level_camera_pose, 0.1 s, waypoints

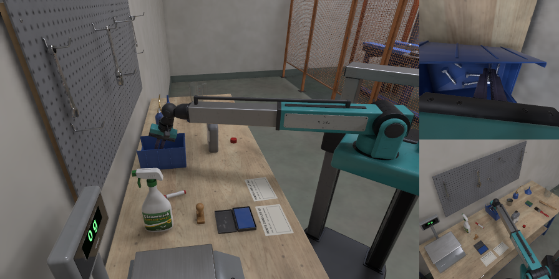R -291 700 1093, -36 93 8, -93 -35 -9, 8. Camera 1659, -1 49 87, 100 3 0
R427675523464593508407465491008

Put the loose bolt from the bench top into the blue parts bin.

R424683524464593509407465493024
